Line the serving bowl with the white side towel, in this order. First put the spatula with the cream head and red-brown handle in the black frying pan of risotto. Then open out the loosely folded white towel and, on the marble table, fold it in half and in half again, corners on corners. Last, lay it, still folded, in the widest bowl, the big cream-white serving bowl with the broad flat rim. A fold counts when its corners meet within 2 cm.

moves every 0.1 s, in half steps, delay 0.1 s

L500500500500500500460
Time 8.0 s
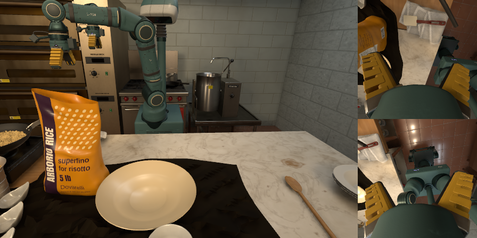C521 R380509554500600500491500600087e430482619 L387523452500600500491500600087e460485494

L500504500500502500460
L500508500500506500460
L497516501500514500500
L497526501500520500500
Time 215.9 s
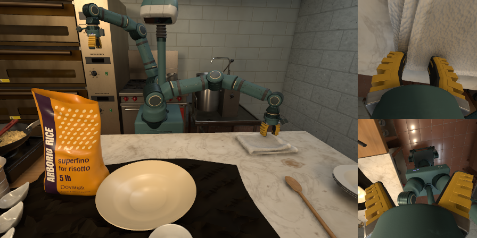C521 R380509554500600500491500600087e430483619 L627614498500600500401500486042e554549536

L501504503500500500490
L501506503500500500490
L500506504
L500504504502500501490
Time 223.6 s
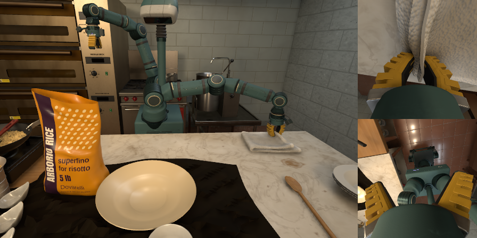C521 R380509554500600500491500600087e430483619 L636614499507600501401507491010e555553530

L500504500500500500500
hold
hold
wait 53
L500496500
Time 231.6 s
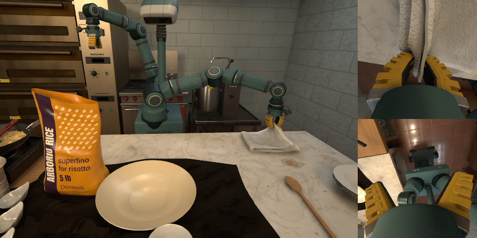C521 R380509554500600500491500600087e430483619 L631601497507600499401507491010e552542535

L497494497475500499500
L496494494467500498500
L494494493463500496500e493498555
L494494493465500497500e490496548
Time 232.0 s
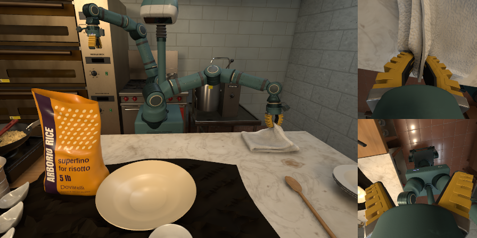C521 R380509554500600500491500600087e430483619 L630599496509596473401506489010e551542545

L496494494471500497500e492498536
L498496495479500498500
L499498497489500500500
hold
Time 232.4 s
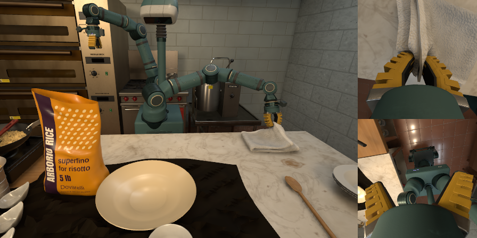C521 R380509554500600500491500600087e430483618 L629599495510591461401506489010e549542551

hold
hold
hold
L505506504506502500500
L510514506514502501500
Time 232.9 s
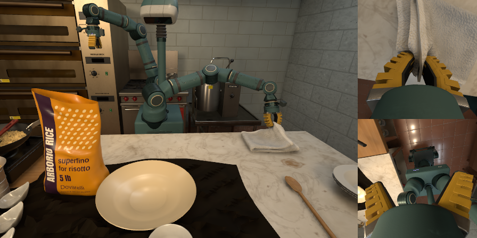C521 R380509554500600500491500600087e430483619 L630600496509593464401506490010e550542550

L516524508525502501500
L522532511533502502500
L525534514536502501500
L523532513536504501500
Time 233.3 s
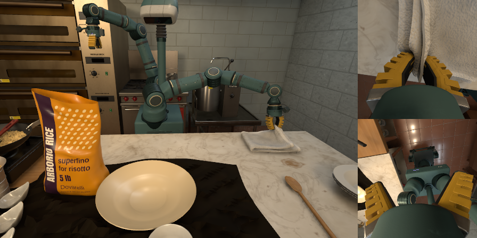C521 R380509554500600500491500600087e430483619 L634605498507598484400506492010e553546538

L518524509530502501500
L512518507522502500510
L502510505513502501500
L493504502
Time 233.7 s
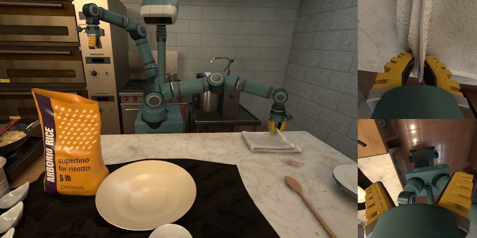C521 R380509554500600500491500600087e430483619 L636610500506600500400506495018e555551529

L492500499
hold
hold
hold
hold
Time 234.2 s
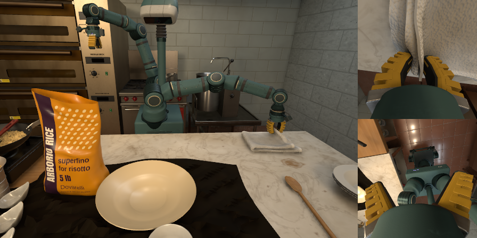C521 R380509554500600500491500600087e430483619 L635610499506600500400506495020e554550530

L500500500500500500490
L500500500500500500490
L500500500500500500490
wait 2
L500500500500500500494
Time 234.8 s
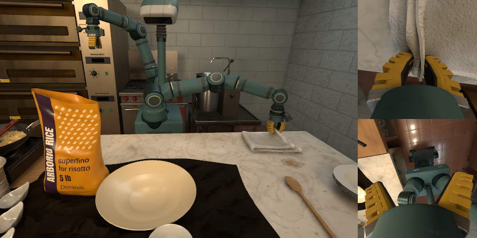C521 R380509554500600500491500600087e430483619 L635610499506600500400506495012e554550530

L500500500500500500494
L500500500500500500494
hold
hold
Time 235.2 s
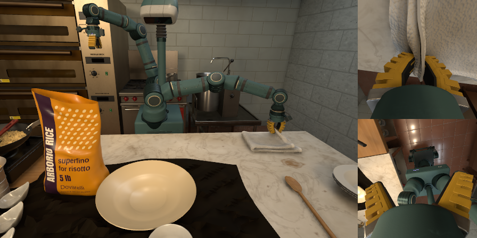C521 R380509554500600500491500600087e430483619 L635610499506600500400506495007e554550530

hold
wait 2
L500500500500500500490
hold
hold
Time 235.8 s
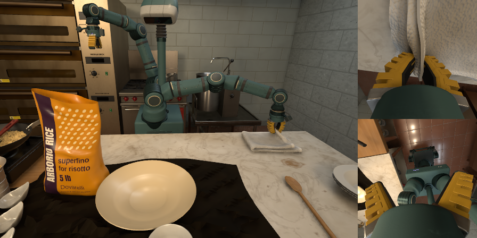C521 R380509554500600500491500600087e430483619 L636610499506600500400506495004e554550530

hold
hold
L500498500
L498490499
L499482497
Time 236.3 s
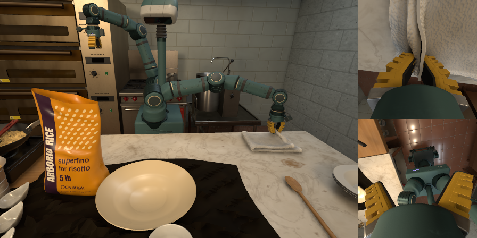C521 R380509554500600500491500600087e430483619 L635609499506600500400506495004e554549530

L501474498
L505474498
L510482497
L511492498
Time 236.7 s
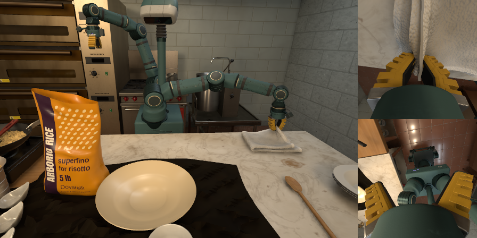C521 R380509554500600500491500600087e430483619 L636604499506600500400506495004e554549528

L507498498
hold
hold
hold
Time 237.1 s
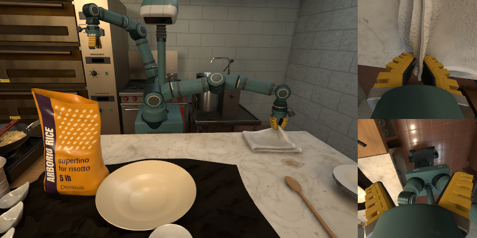C521 R380509554500600500491500600087e430483619 L637603499506600500400506495004e554550526

hold
L500504500
L497512501
L497522501
L496526500501502498500
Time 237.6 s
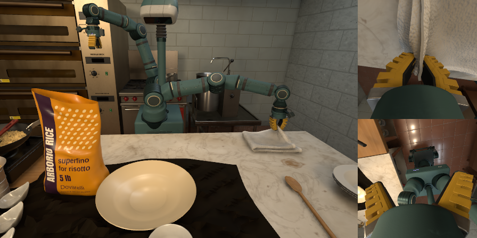C521 R380509554500600500491500600087e430483619 L637606499506600500400506495004e554551527

L496524499
L497516501
hold
hold
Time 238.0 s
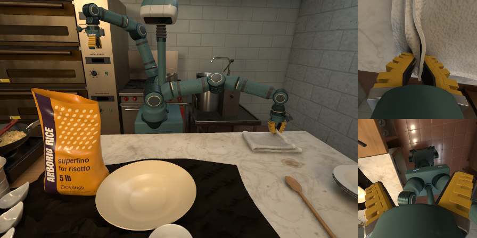C521 R380509554500600500491500600087e430483619 L636610499507600501400507496004e554551529

hold
L500500500500500500540
hold
hold
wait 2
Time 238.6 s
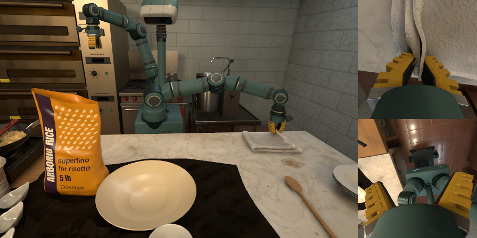C521 R380509554500600500491500600087e430483619 L636610499507600501400507496020e554551529

hold
hold
hold
L503498499
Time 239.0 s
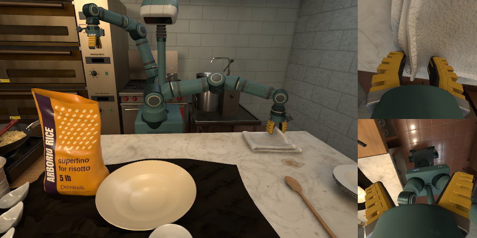C521 R380509554500600500491500600087e430483619 L636610499507600501400507496042e555551529

L506496500
L513496499499500497500
L522492500500500494500
L522486498500502494500
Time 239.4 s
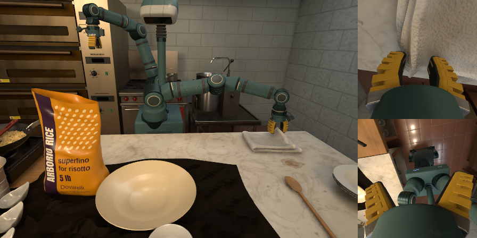C521 R380509554500600500491500600087e430483619 L640608499510600501401510496042e555553526

L518478498500500494500
L511478498500500494500
L506480500502500494500
L504488501
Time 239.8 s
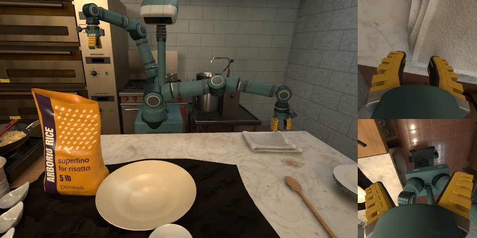C521 R380509554500600500491500600087e430483619 L642604499514599501401514497042e555553523

hold
hold
hold
L488492497499500504500
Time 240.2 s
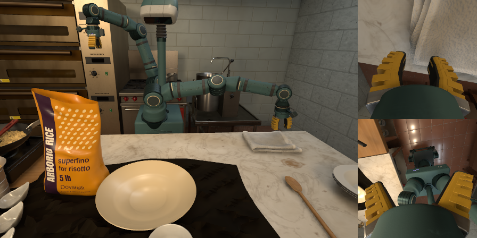C521 R380509554500600500491500600087e430483619 L642603499514599501401514497042e555553523

L472484494499502508500
L450476485499502513500
L431472479499502514511
L417474476499502514500e476424540
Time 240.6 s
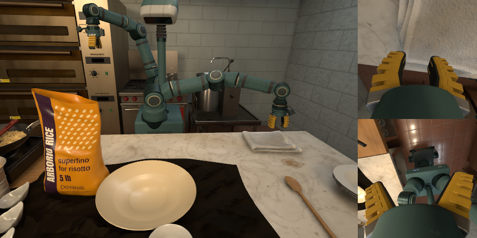C521 R380509554500600500491500600087e430483619 L632599495506600500400506498042e552543530

L410480473499502513500
L407490470
L405496469499502504500
L408500472499502502500
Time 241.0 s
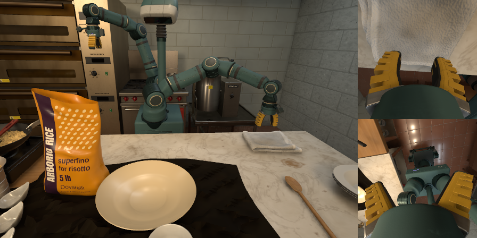C521 R380509554500600500491500600087e430483619 L612596489501600500400501499054e545526537

L418500474
L440500479
L462500487
L483500493
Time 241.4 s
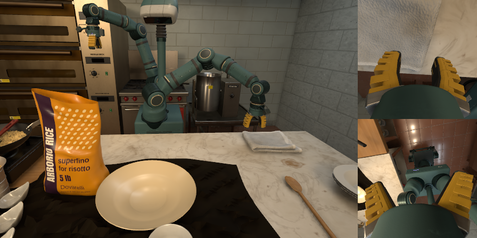C521 R380509554500600500491500600087e430483619 L598596485501600500400501500054e540518539

L494500498
hold
hold
L503518499500502500500
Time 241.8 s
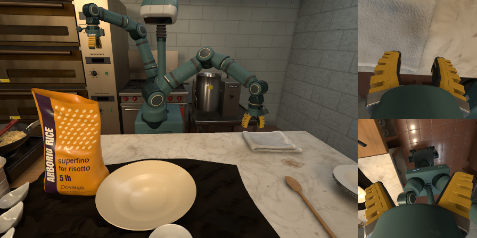C521 R380509554500600500491500600087e430483619 L597597484500600500400500500054e540518539

L504540500
L505558498
L508568497
L505558498
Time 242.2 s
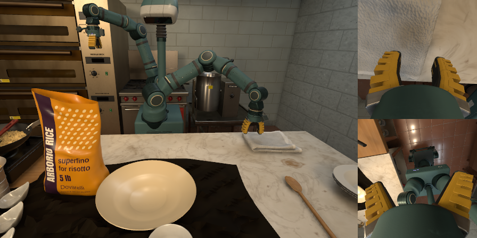C521 R380509554500600500491500600087e430483619 L599610484500600500400500501054e544524538

L502542501
L500526500
L500518500500500500481
L499508502
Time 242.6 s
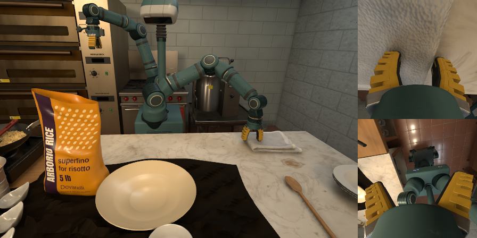C521 R380509554500600500491500600087e430483619 L599615484500600500400500501054e546527537

L499504502500500500463
L499504504
L499506504499500502490
L499506504499500502490
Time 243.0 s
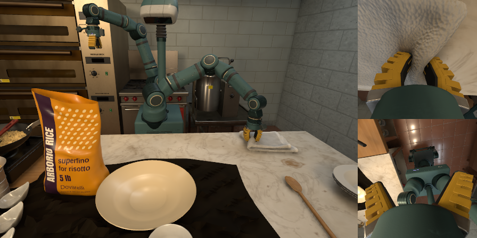C521 R380509554500600500491500600087e430483619 L599615484501600500400501501021e546527538

L499506504499500502490
L499506504502500501490
L501506503502500501490
L500506500501500503490
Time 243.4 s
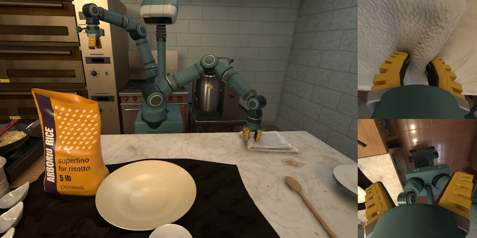C521 R380509554500600500491500600087e430483619 L599615485501600500400501501016e545527538

L498506499499500502493
L498506499499500502493
L500506500499500502492
L500506500499500502490
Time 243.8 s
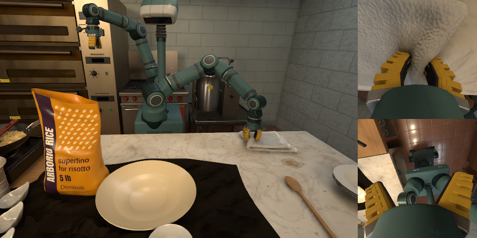C521 R380509554500600500491500600087e430483619 L599615485501600499400501501013e546527538

L497506501501500503494
L498506499502500501495
L500506500500500500493
L500506500499500502492
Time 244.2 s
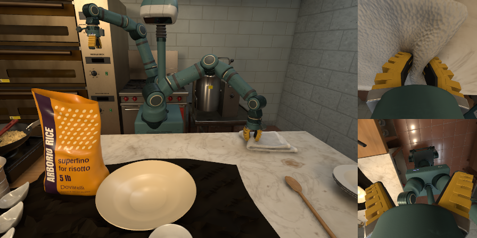C521 R380509554500600500491500600087e430483619 L599615485501600499400501501018e545527538

L498506499499500502492
L498506499501500503492
hold
hold
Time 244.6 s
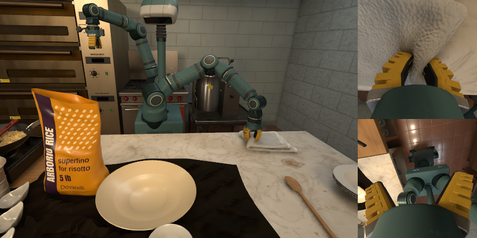C521 R380509554500600500491500600087e430483619 L599615485500600500400500501014e546527538

L500506500500500500494
L500506500500500500494
L498506499499500502494
hold
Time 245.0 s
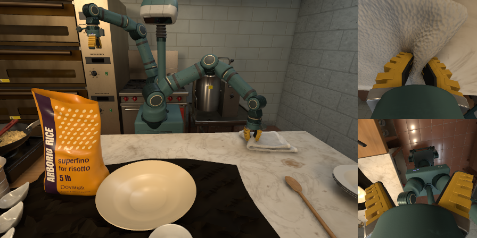C521 R380509554500600500491500600087e430483619 L599615485501600500400501501012e545527538

hold
L491498501
L483488500
L467476496501498503500
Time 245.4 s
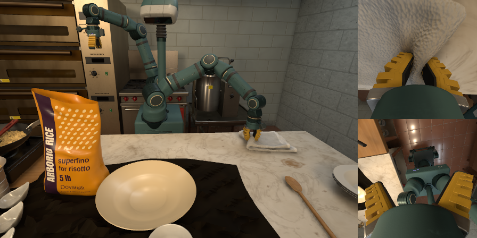C521 R380509554500600500491500600087e430483619 L597614485500600499400500501012e545526539

L454462493501494503500
L437460484502486501500
L422464474502478501500
L412472466499470502500
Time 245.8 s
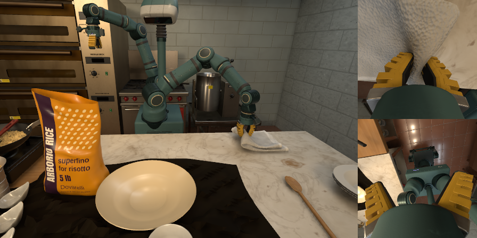C521 R380509554500600500491500600087e430483619 L581605480500600500401500487012e537514537

L406476461499466502500
L404478460500464500500
L403478456500464500500
L408480455501466503500
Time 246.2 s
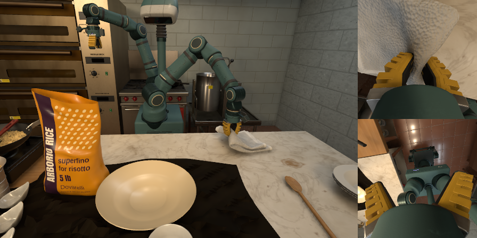C521 R380509554500600500491500600087e430483619 L563601472500600500406500465011e526501528

L408480451501468503500
L408482445499468502500
L409482443500470500500
L407482442500470500500
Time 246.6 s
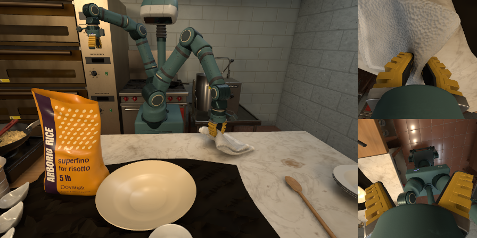C521 R380509554500600500491500600087e430483619 L542597460500600501418500443011e513493517

L412484444499472502500
L411484442499472502500
L411482442500470500500
L409482441500470500500
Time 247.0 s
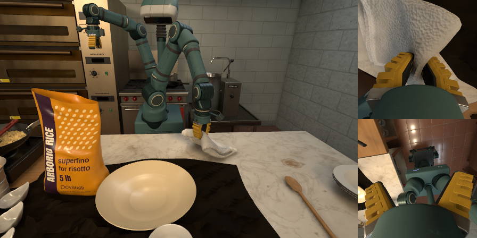C521 R380509554500600500491500600087e430483619 L523593447500600501432500427011e498488505

L414484440499472502500
L421486433499474502500
L428486427500474500500e458506454
L437486426500476500500e489512463
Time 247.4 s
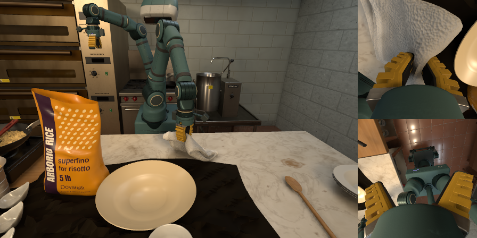C521 R380509554500600500491500600087e430483619 L505590432500600501448501414011e486487495

L446488429499478502500e521518469
L450492429499480502500e542528469
L449492422500480500500e544536459
L450496418498484499500e533540448
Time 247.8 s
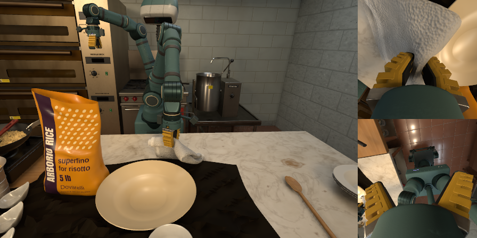C521 R380509554500600500491500600087e430483619 L492587414499600501463501407011e493494487

L456502416498490499500
L463506414500494500500
L466508416
L466510416
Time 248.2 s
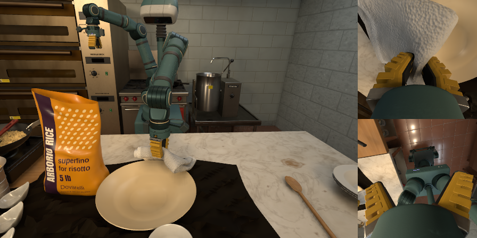C521 R380509554500600500491500600087e430482619 L485588397499600501467501406011e498506473

L469512419
L472516424
L476522430
L478526436
